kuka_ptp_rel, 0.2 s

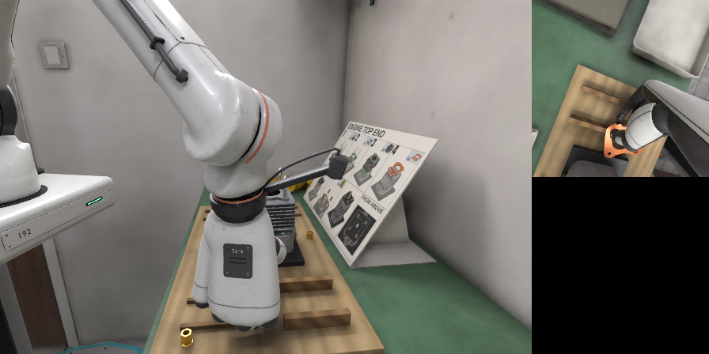R joints 14 37 100 0 54 50, 617 -32 844, -3 73 -68, 3 -68 -73, 9, tips 21 44 177, 22 88 178, 9 62 106, -14 57 93, -30 56 84. Torso joints 549. Base. Camera 686 -410 1144, -18 94 -28, 98 18 -1

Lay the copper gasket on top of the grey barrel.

PTP_REL {A1 -0.64, A2 -0.34, A3 0.60, A4 0.25, A5 -0.42, A6 0.62}
GRIP(10.0)
